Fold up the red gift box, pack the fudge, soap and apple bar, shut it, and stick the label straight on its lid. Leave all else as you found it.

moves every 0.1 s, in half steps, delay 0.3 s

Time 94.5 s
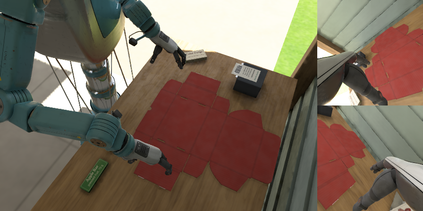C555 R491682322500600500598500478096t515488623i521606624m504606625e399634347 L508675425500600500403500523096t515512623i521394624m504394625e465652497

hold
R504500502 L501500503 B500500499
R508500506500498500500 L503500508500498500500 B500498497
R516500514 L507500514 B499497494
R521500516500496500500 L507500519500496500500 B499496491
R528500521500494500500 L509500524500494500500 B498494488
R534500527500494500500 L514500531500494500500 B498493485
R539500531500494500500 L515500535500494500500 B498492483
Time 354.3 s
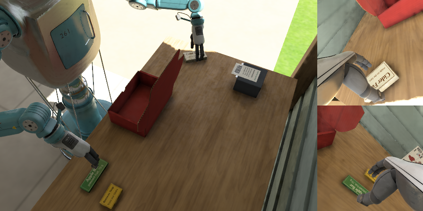C555 R437698336500600501589501454066t515507624i521587625m504587625e344663348 L546719485500600499478501598080t515501625i521406626m504406625e477672532

L500500500
Lt500498500i500502500m500503500
Lt500496500i500504500m500505500
Lm500505500
Lt499496500i500504500m500505500
Lt499496500i500504500m500505500
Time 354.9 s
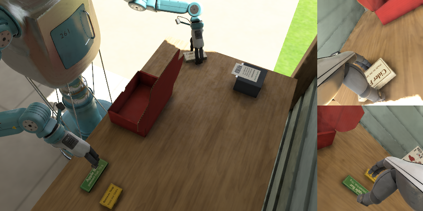C555 R437698336500600501589501454066t515507624i521587625m504587625e344663348 L546723485500600500478501598079t516500625i521407626m504406625e477672531

Lt500496500i500504500m500505500
Lt500496500i500504500m500505500
Lt500496500i500504500m500505500
Lt500496500i500504500m500505500
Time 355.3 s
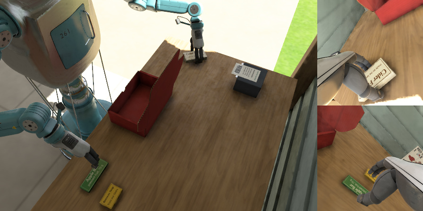C555 R437698336500600501589501454066t515507624i521587625m504587625e344663348 L546723485500600500478501598069t515496625i521412626m504412625e476672531

Lt500496500i500504500m500505500
Lt500496500i500505500m500505500
Lt500501500i500505500m500499500
Li500505500m500499500
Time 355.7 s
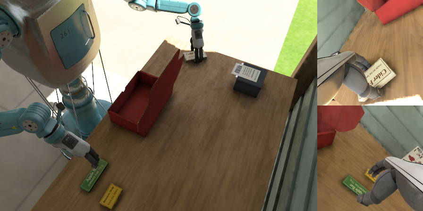C555 R437698336500600501589501454066t515507624i521587625m504587625e344663348 L546723485501600500478501598058t515491625i521417626m504419625e476672531

Lt500494500i500502500m500502500
Lt501487499i500505499m500505499
Lt501481498i499508499m500507499
Lt501483498i499509499
L498494499t501483498i499511499m500507499
R502506496 L494466499
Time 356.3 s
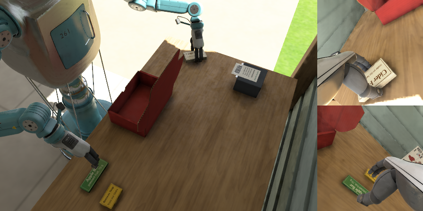C555 R437698336500600501589501454066t515507624i521587625m504587625e344663348 L546723485501600500478500598055t515490625i521421626m504420625e477672531

R505514494 L490436498
R506516492500498500500 L481430493t500483498
R506516492 L473438487501504503500
R506516492 L464446477501510503500
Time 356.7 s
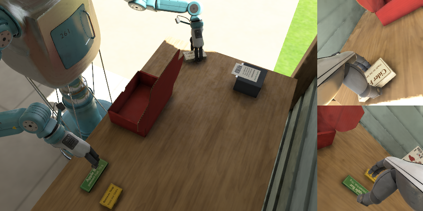C555 R437698336500600501589501454066t515507624i521587625m504587625e344663348 L546720484501600500478501598053t515489624i521421626m504421626e476672532

R506514492 L454450466500516500500
R503516493 L449458459500522500500
R503516493498498499500 L447466453499526502500
R503516493 L449476448499526502500
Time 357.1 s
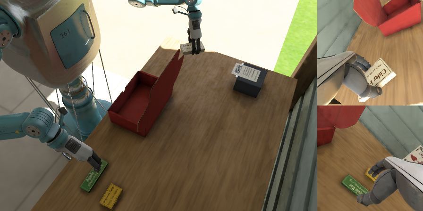C555 R438702334500600501589501455066t515507624i521587625m504587625e345664349 L540706482500600500482500598053t515489624i521421626m504421626e476671535

R503516495 L452482447500524500500
R503516497 L450488446499524502500
R504516495 L449492448499526502500
R503516495 L451492444498528499500
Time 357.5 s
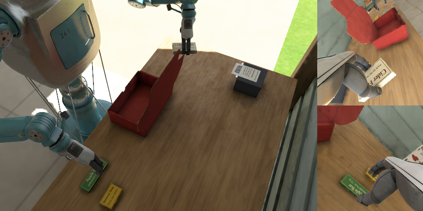C555 R439705332500600500589500455066t515507624i521587625m504587625e345665349 L529698472500600500499500600053t515489624i521421626m504421626e476671534

R502516496 L452494443500526500500e503510460
R501516498 L452496443499524502500
R501516498 L452496441499522502500
R501516498 L455498440500518500500
